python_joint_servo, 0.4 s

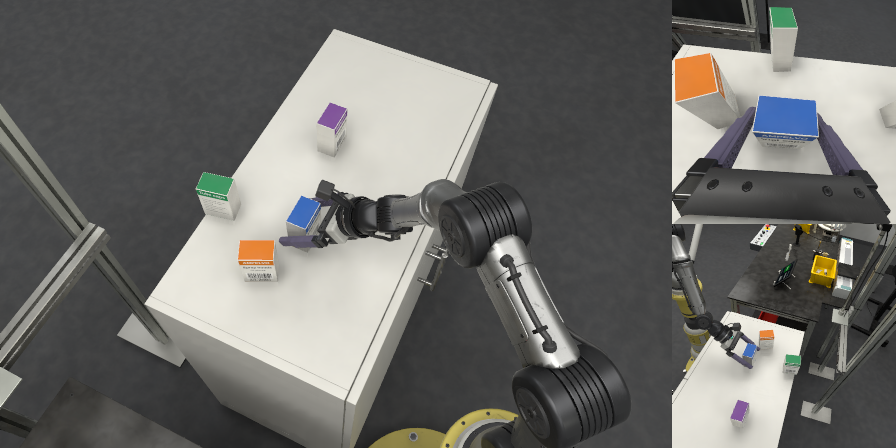R joints 43 10 60 81 108 33 38, 464 -260 845, 76 0 -65, 0 -100 0, 80. Camera 173 192 1755, 21 -46 -86, -90 -43 0
arm.servo_j([0.744, 0.175, 1.044, 1.407, 1.883, 0.571, 0.662])
arm.gripper.move(0.080)

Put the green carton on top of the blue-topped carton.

arm.servo_j([0.726, 0.187, 0.903, 1.449, 1.749, 0.561, 0.818])
